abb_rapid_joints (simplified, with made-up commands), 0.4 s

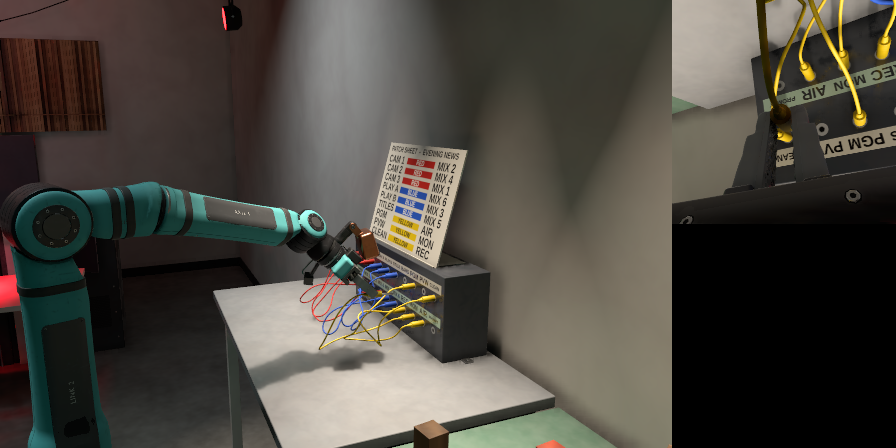R joints -32 -6 111 -37 40 54, 665 280 177, 71 -1 -70, 1 100 -1, 13. Camera 386 -944 604, 15 97 -20, 99 -16 -1
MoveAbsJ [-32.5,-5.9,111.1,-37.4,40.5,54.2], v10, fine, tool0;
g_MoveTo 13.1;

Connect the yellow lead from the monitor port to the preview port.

MoveAbsJ [-27.6,-0.4,106.9,-24.3,30.3,32.9], v200, fine, tool0;
g_MoveTo 0.0;
